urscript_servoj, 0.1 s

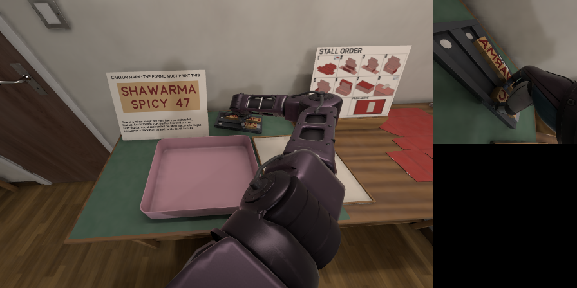R joints 29 88 -48 92 45 -73 74, 364 -588 33, -24 -13 -96, 47 -88 0, 20, tips 14 16 104, 13 61 105, 6 37 53, -9 36 47, -18 35 43. Torso joints 605. Base. Head -49 49. Camera 101 -63 523, 43 -50 -75, -76 -65 0
servoj([0.5045, 1.5308, -0.8381, 1.5993, 0.7861, -1.2686, 1.2836])
rq_move(192)
set_thumb([0.014, 0.016, 0.104])
set_index([0.013, 0.061, 0.105])
set_middle([0.006, 0.037, 0.053])
set_ring([-0.009, 0.036, 0.047])
set_little([-0.018, 0.035, 0.043])
set_torso([0.605])
set_base([0.000, 0.000, 0.0000])
set_head([-0.8597, 0.8488])

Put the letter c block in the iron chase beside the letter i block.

servoj([0.5207, 1.5483, -0.8208, 1.6139, 0.8055, -1.2933, 1.2616])
rq_move(168)
set_thumb([0.013, 0.011, 0.104])
set_index([0.012, 0.067, 0.105])
set_middle([0.006, 0.037, 0.059])
set_ring([-0.009, 0.035, 0.051])
set_little([-0.018, 0.034, 0.046])
set_base([0.000, 0.000, 0.0003])
set_head([-0.8578, 0.8488])
